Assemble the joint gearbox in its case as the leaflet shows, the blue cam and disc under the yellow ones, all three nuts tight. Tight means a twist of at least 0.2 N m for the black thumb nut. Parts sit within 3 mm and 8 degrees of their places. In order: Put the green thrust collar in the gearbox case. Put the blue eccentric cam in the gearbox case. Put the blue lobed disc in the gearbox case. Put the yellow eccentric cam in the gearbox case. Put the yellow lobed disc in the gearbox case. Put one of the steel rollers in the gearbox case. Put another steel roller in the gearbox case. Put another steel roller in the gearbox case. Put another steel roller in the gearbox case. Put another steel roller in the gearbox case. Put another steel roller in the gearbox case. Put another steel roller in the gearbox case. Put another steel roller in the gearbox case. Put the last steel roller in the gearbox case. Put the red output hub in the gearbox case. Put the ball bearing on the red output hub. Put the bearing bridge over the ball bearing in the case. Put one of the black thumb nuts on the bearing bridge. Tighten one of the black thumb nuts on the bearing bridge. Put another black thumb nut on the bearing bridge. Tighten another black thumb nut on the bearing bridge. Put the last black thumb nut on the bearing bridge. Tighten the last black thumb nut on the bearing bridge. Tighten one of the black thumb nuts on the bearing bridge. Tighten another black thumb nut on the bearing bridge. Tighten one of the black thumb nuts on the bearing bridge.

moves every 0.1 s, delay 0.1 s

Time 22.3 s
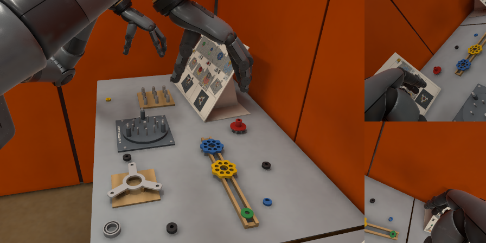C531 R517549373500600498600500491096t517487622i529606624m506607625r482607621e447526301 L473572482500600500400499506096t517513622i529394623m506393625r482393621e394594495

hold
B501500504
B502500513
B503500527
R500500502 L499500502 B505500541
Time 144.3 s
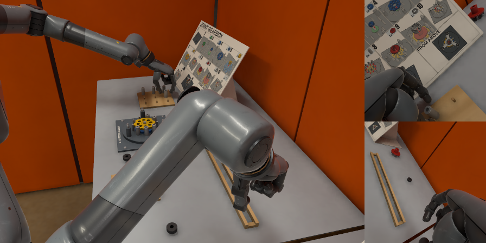C531 R536597348502600498568500573015t517524608i526568609m506544575r487540567e451595304 L487627526504600501402505479014t517475623i525432625m506456575r487460566e376554507

Lt500495500
Lt500496500i499505500
Lt500496500i499505500
Li499505500
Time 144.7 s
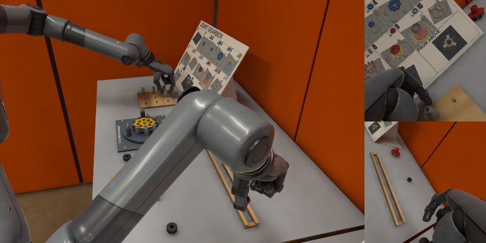C531 R536597348502600498568500573015t517524608i526568609m506544575r487540567e451595304 L487627526504600501402505479006t517470623i525438625m506456575r487460566e376554507

Lt500496500i499505500
Lt501500500i500501500
Lt501496499i500504498m500500499
Lt501492498i499508497m500500497r500500497
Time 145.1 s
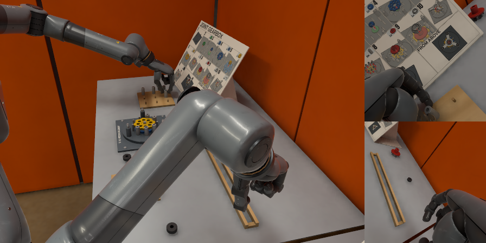C531 R536597348502600498568500573015t517524608i526568609m506544575r487540567e451595304 L487627526504600501402505479003t517468624i525441625m506456575r487460566e376553507

Lt501490497i499510496
L499497500m500500497r500500497
L499492499t501490497i499510497m500500497r500500497
L500485498t502490497m500500497r500500497
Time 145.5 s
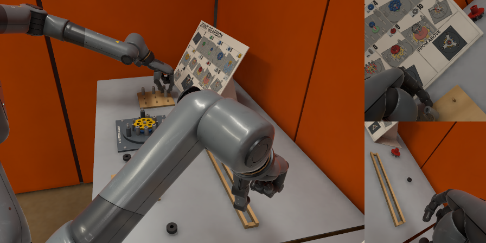C531 R536597348502600498568500573015t517524608i526568609m506544575r487540567e451595304 L487626526504600501402505479001t516466623i524442625m506456571r487460563e376553508

L500480494m500500497r500500497
L499478484i499510496m500500497r500500497
L498478472500499499500
L497484459m500500497r500499498e490494502
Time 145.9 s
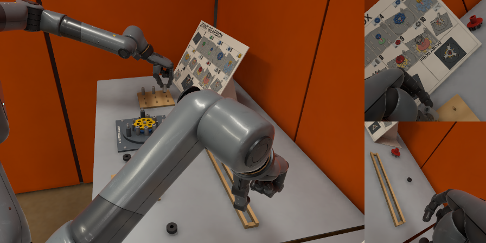C531 R536597348501600498568500573015t517524608i526568609m506544575r487540567e451595304 L486617519505600502402505479001t515466623i524443625m506456567r487459559e372549508

L497491449500499499500
L497496444501498499500
L497499441501498499500t503490497m500499498r500499499
L496499440500499498500
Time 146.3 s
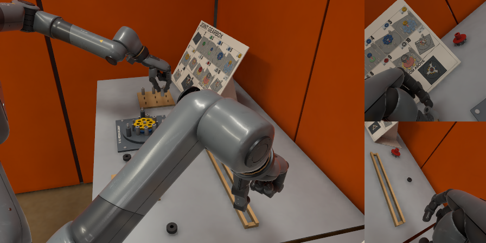C531 R536597348502600498568500573015t517524608i526568609m506544575r487540567e451596304 L485614496507600503403507476001t515466623i524443625m506456564r487458558e370552508

L496499441500499498500
L496500443500498499500
L497501446500498499500
L498502456e513514494
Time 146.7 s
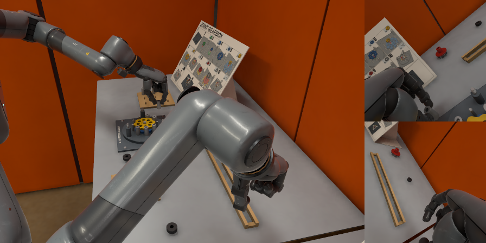C531 R536597348502600498568500573015t517524608i526568609m506544575r487540567e451596304 L484614474509600504404510474001t515466623i524443625m506455563r487458557e373559506

L498503468
L498505481500500500500
L499507491
L500505497t504490497r500499499
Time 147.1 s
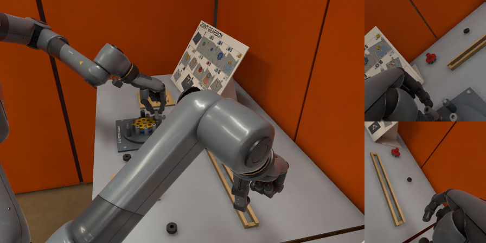C531 R536597348502600498568500573015t517524608i526568609m506544575r487540567e451595304 L483616461510599504404510473001t515466623i524443625m506455563r487458557e378565504

L500502500
hold
hold
hold
L500501500500500499500
